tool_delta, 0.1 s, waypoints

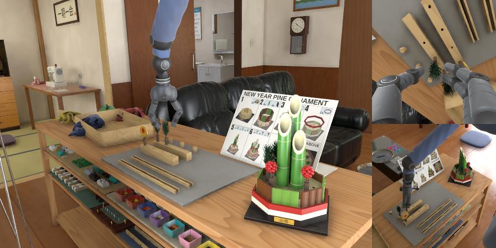R -102 333 1306, 0 99 17, -100 1 -5, 44, tips 0 -34 177, 15 33 178, -15 32 178. Camera 476, -1 25 97, 100 4 0

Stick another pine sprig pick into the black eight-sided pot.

R500500499500500501498t500504500i500496500m500495500
